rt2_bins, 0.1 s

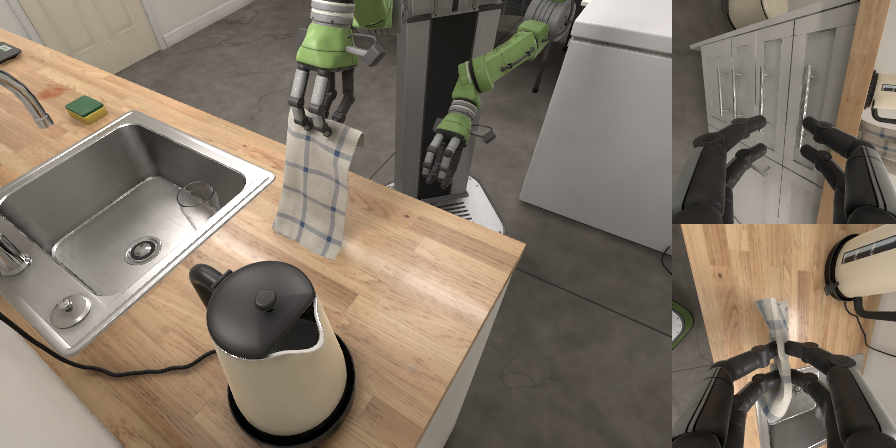R 546 -448 1120, 24 -24 -94, 67 -66 34, 0, tips 18 -9 144, 18 7 143, -18 10 144, -18 -8 143. L 415 -194 841, 63 -53 -57, 44 -37 82, 39, tips 18 28 147, 18 -28 147, -18 -28 147, -18 28 147. Camera 1114 -477 1511, -67 4 -74, 15 98 -9

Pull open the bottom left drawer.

0 132 132 139 126 125 131 255 128 128 128 128 128 128 128 128 128 128 128 128 128 128 128 128 128 128 175 128 128 128 128 128 128 128 128 128 128 128 128
